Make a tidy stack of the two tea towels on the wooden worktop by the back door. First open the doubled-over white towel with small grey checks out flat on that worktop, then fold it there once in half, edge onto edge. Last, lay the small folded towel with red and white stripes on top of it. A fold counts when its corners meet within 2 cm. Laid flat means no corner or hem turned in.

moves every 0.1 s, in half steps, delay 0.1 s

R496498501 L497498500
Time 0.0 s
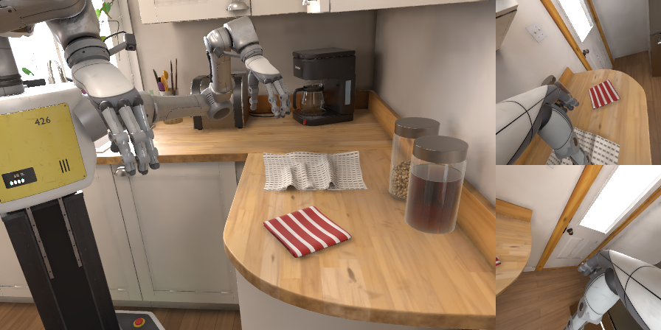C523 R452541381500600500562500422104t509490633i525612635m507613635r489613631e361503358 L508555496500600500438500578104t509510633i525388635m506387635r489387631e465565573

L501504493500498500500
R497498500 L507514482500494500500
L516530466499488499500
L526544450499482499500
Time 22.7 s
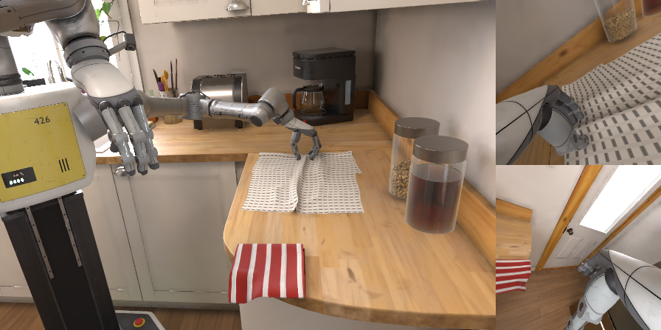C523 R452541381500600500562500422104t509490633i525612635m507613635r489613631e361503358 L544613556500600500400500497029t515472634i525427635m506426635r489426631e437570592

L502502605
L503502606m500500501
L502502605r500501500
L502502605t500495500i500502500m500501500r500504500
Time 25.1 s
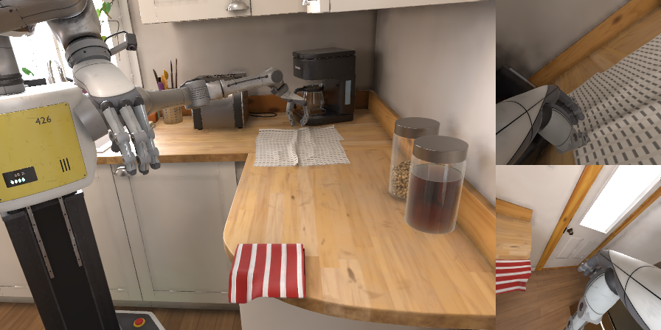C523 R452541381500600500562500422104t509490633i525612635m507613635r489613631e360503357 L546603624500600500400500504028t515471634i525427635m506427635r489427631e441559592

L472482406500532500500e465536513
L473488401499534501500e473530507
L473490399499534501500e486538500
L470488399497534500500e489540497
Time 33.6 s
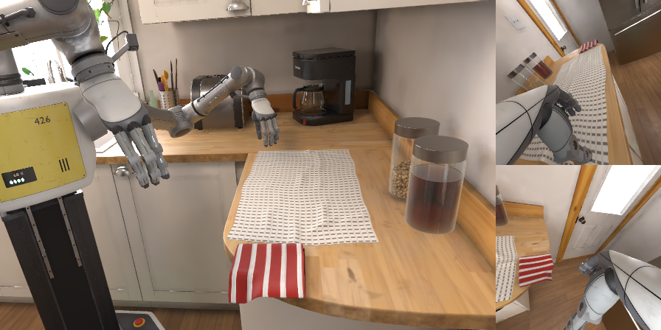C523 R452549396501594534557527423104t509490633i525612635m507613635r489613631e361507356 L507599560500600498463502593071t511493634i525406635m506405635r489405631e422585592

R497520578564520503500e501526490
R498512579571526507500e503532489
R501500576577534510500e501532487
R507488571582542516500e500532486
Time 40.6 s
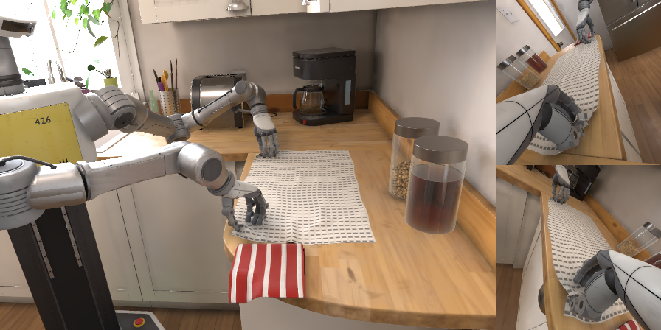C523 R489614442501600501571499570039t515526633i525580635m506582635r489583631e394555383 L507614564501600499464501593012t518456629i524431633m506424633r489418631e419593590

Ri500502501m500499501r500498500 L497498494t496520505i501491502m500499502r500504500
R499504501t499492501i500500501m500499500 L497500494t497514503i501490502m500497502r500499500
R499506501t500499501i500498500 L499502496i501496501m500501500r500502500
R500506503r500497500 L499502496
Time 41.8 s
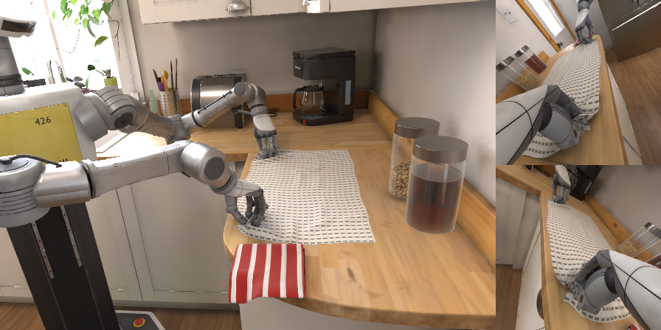C523 R491614444501600501572498570000t519552627i524564633m506563632r489567631e395556385 L507614560501600499464501593000t520447626i525434633m506435632r489430631e420593590

R499504504t499510497i499487496r500495500 L498502493t501481490i498517494m500505499r500505500
R499504504t499509497i499487496r500496500 L497504494t501480490i497518494m500507499r500504500
R499504504t500514494i498484495m500495499r500497500 L497504494t501480489i497519493r500503500
R500504506t502523487i497479491m499491497r500497500 L497504494t502478487i498521492m499508497r500503500
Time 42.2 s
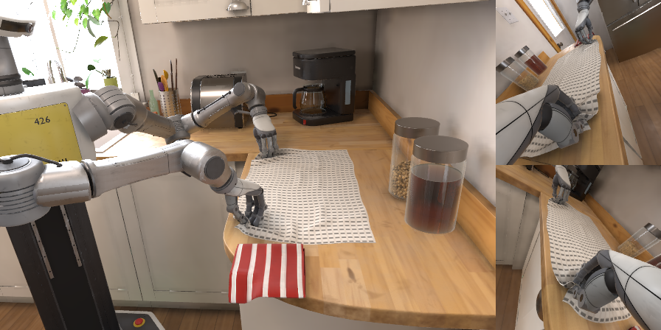C523 R491614444501600501572498570000t519551628i525563634m507562633r489562631e395556386 L507614559501600499464502593000t520447627i524435634m507436633r489434631e420594589

Rt502525486i497478491 L498506493t502476487i498522492m499509497r500503500
R499506504t503526485i497477490m499491496r500498500 L498504493t502476486
R499506504t503526485m500491496 L497504494t502475486i497522491m500509496r500502500
R499504504t503526485i494477490m500490496r500498500 L497506494t503474485i498524490m500509496r500502500
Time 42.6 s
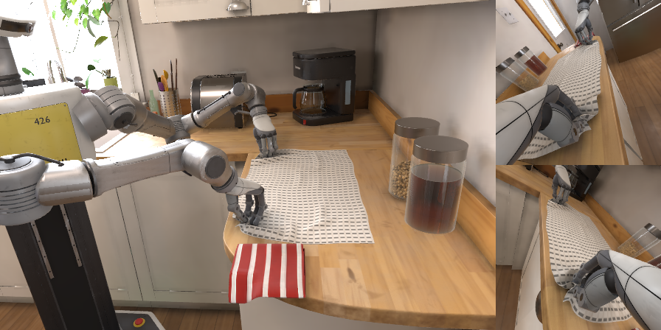C523 R491614445501600501572498570000t519552629i525562635m506560633r489560631e395556387 L507614558501600499464502593000t519447628i523435634m506438634r489437631e420594589

R500506503t503527484i496476489 L499504496t503474485m500509496r500502500
R500506503t503527484r500498500 Lt503474485m500510496
Rt503528484i495476489m500490496 Lt503474485i489519492m500512495r500502500
Rt503528484 L497504500t503473484i489518492r500502500
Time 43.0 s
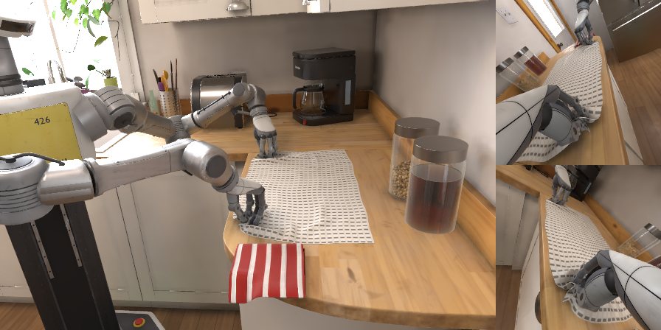C523 R491614445501600501572498570000t519552629i526562635m506559634r489558631e396556387 L507614557501600499464502593000t520445628i527436635m506438634r489440631e420594589

Rt503528483i495475488m500490495r500499500 Lt503474484i491521490m500513494r500502500
Rt503529483i494474488m500489495r500498500 Lt503474484i495526488
Rt503529483 Lt503474484r500501500
Rt503529483 Lt503474484
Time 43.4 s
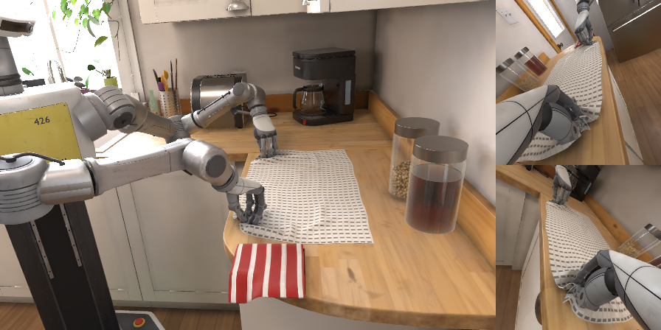C523 R491614445501600501572498570000t519552630i526562635m506559634r489556631e396556387 L507614557501600498464502593000t520445628i529436635m506438634r489442631e420594589

Rt503529482 Lt503474484
R497506503t503530482m500488494 Lt503474484m499512495
Rt503530482 Lt503474484
Rt503530482 Lt503474484r500501500
Rt503530481i494473487r500499500 Lt503473483
R497498503t503530481 L496498501t503473483
R497486503t503530481e506478506 L496486501t503473483
R497474500t503530481e506462503 L497472500500498500500t503473483
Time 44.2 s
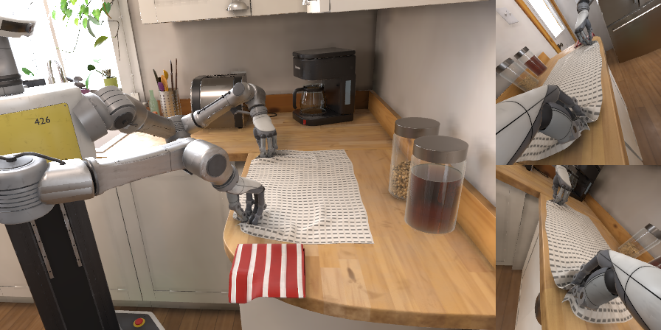C523 R492612446501600501571499570000t519552630i526562636m507559634r489555631e396554387 L507612557500600498464502593000t520444629i529436635m506439635r489443631e420593590

R499464499501502496500t504530481e500456497 L497464500499498499500t503473483
R500460497506504494500t504530481e503454497 L497460500497496497500t503473483i492526488m499513494
R504458496507506493500t504530481e500454497 L500456500494494497500t503473483
R511450497508508489500t504530481e497456494 L506450500490490496500t503473483
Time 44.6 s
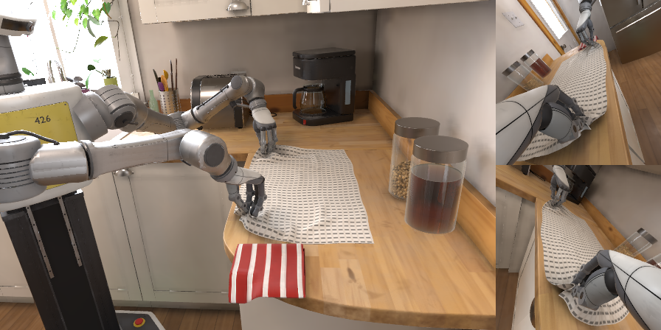C523 R493603445505600505574493567000t519552630i526562636m507559634r489555631e395544385 L508603557502600495460505591000t520444629i525433636m505441634r489443631e421591591

R517436497512510484500t504530481e494460489 L510440501489486495500t503473483i495529487r500501500
R511448497514510486500t504530481e490476485 L504448501489488495500t503473482
R508460497511508489500t504531481 L501458501491490497500t503473482m501511494
R504478499t504531481 L500478500496494499500t503473482
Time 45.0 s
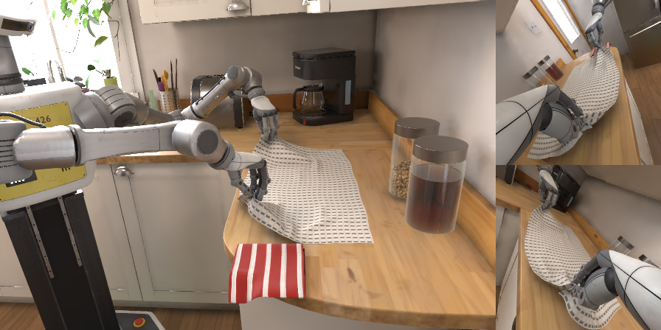C523 R497594445514598512577481562000t519552630i526562636m507559634r489555631e393536382 L510594557506599489453513587000t520444629i526434636m505441635r489444631e422589591

R500490500t504531481 L500492500t503473482
R497498500500500497500t504531481i494472487m499488494 Lt503473483
Rt504531481 Lt503473483
Rt504531481r500499500 Lt503473483
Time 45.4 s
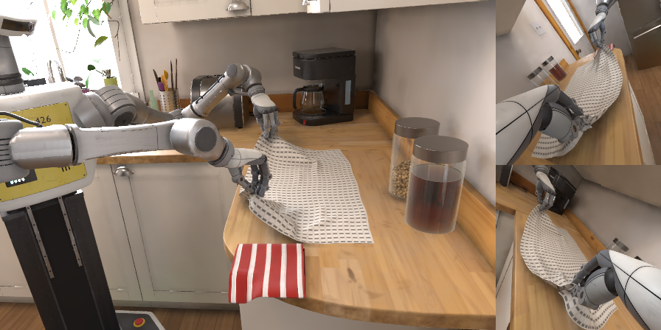C523 R497593445516598512576480561000t519552630i526562636m507559635r489555631e393536381 L510593557506599488452513587000t520444629i527434636m506440635r489444631e422589591

Rt504531480m499487493 Lt503473482
Rt504531480i494471486 Lt503473482
Rt504531480 Lt503473482
R497492500t504531480 L497492500499500499500t503473482
R497476497503502497500t504532480 L497476500497496497500t503473482
R497456494506504491500t504532480 L497456500496494496500t503473482
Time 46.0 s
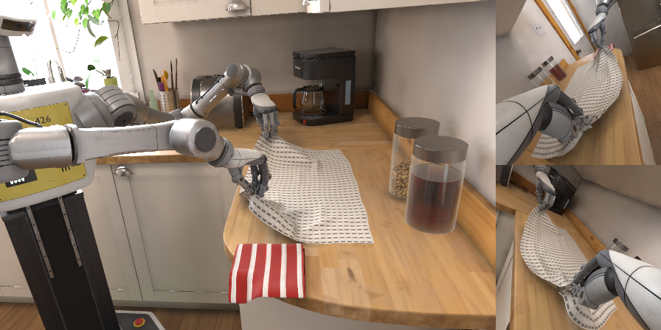C523 R497591445517598513577479561000t519552630i526562636m506559635r489554631e393535381 L510591557507599488451514586000t520444629i527434636m506440635r489444631e422588591

R496432490510506487500t504532480 L497430500491490494500t503473482
R494412486512506484500t504531480e478468473 L499410499489488492500t503473482
R496400485514506480500t504531480 L499400499489486492500t503473482
R497396486514506480500t504532480 L500396500489484492500t503473482
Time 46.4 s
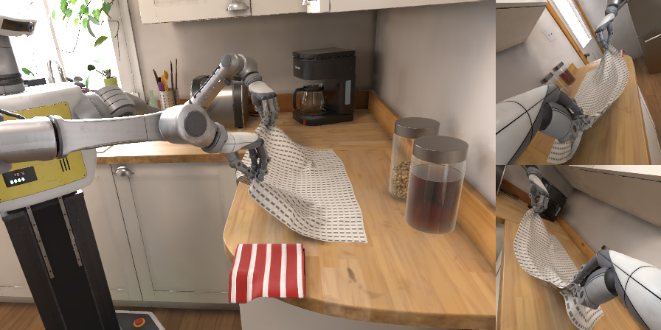C523 R498573442529594520576465555000t519552630i526562636m506558635r489554631e387529374 L511573557513597481445523580000t520444629i527434636m506440635r489444631e425583593

R497398486514508480500t504532480 L500396500487484490500t503473482
R491400486514508480500t504532480 L494398500487486490500t503473482
R480400489512506481500t504532480 L482400499487486490500t503473482
R463406489511504486500t504532480 L463406501486488489500t503473482
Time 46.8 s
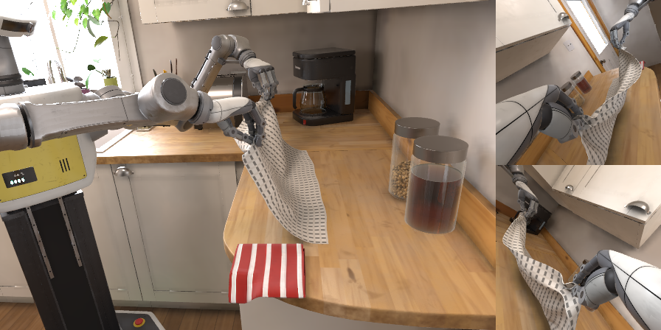C523 R498553440542587526573451547000t519552631i526562636m506558635r489554631e382526367 L511553556521595475439533572000t520444629i527434636m506440635r489444631e428577594

R439418494508504489500t504532480 L441418504487492487500t503473482
R419434500t504532480 L419436505487494487500t503473482
R407450501t504532480e453484460 L405452506486498489500t503473483
R401464504501500501500t504532480e450476463 L398466507487500490500t503473483
